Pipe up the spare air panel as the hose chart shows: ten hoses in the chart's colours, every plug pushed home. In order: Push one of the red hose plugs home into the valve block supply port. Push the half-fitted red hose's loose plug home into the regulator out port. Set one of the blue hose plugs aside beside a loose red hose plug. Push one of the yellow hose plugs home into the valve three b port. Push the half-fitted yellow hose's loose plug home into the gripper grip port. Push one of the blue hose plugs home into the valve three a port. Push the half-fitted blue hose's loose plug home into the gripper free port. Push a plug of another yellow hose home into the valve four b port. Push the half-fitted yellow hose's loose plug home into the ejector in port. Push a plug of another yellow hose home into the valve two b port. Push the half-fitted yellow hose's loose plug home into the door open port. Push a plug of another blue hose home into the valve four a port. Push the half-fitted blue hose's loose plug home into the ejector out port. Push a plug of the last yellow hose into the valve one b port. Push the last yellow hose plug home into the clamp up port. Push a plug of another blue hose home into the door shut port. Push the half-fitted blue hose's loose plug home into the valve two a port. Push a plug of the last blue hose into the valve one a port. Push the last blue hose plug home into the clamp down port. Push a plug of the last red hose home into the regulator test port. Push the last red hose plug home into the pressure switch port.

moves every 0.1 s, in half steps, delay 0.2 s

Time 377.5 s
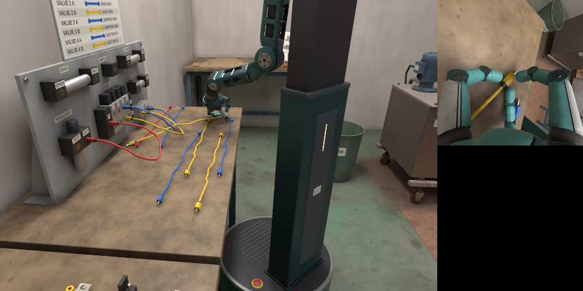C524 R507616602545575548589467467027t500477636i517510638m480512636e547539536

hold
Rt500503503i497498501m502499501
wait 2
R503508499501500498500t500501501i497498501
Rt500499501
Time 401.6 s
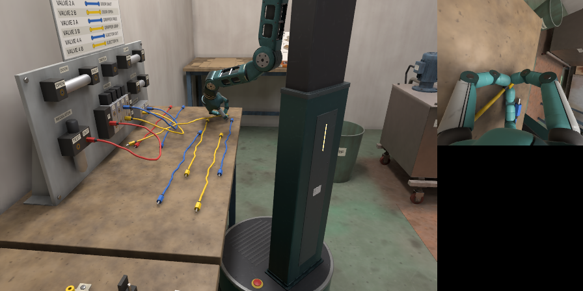C524 R507615603548575546587467464011t500491636i508505640m480512637e546539537

Rt500497500i503502500m497502500
Rt500490500i510506498m494504499
Rt500487501i513507498m492504501
Ri510506498m495503500
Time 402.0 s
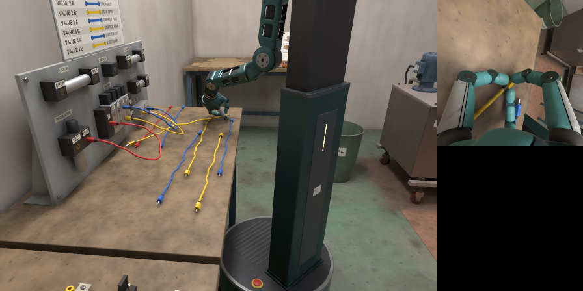C524 R507615603548575546587467463017t500488636i510506639m477513638e546539537

Rm499501500
Rm500500499
hold
hold
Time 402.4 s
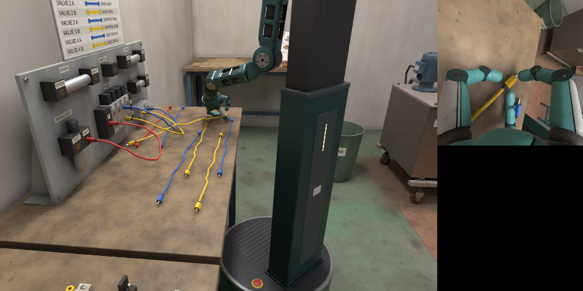C524 R507615603548575546587467464037t500476637i521512637m472516637e546539537

hold
hold
hold
hold
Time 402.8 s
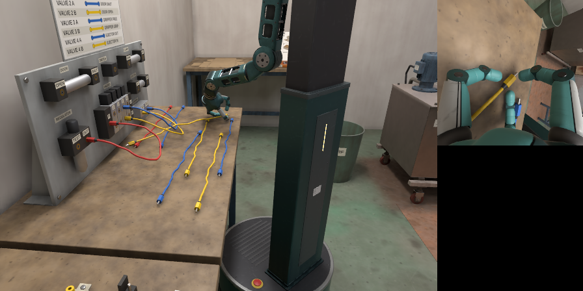C524 R507615603548575546587467464038t500476637i521512637m473516637e546539537

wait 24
R500496500
R500494500
R500492500m501499500
R500492500m502499500
R500492500m504498500
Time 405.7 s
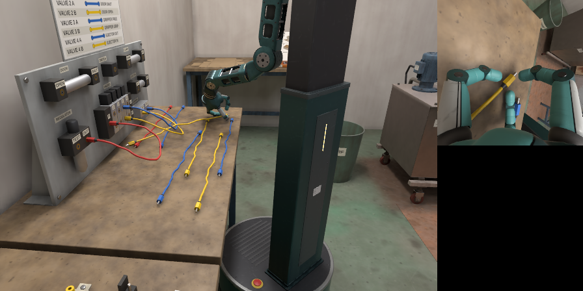C524 R507615603548575546587467464038t500476637i521512637m473516637e546539537

Rm504498500
Rm504497500
hold
hold
